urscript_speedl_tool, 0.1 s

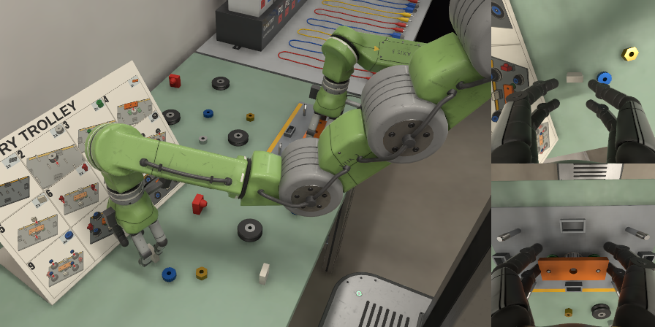R 199 751 886, -6 100 3, -42 1 -91, 93, tips 18 -54 147, 18 55 146, -18 59 146, -18 -59 146. L -200 728 527, 0 100 0, 70 0 -72, 44, tips 18 30 147, 18 -30 147, -18 -30 146, -18 30 146. Base. Camera 785, 0 69 72, 100 0 0

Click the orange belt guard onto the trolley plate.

speedl(in_tool([0.012, -0.004, 0.009, 0.03, 0.08, -0.09]), a=5) # right
rq_move(38) # right
set_thumb([0.000, -0.060, 0.000]) # right
set_index([0.000, 0.050, 0.000]) # right
set_middle([0.000, 0.060, 0.030]) # right
set_ring([0.000, -0.060, 0.030]) # right
speedl(in_tool([0.000, 0.001, 0.029, 0.00, 0.00, -0.09]), a=5) # left
rq_move(165) # left
set_thumb([0.000, 0.000, 0.000]) # left
set_index([0.000, 0.000, 0.000]) # left
set_middle([0.000, 0.000, 0.000]) # left
set_ring([0.000, 0.000, 0.000]) # left
set_base([0.000, 0.000, 0.00])
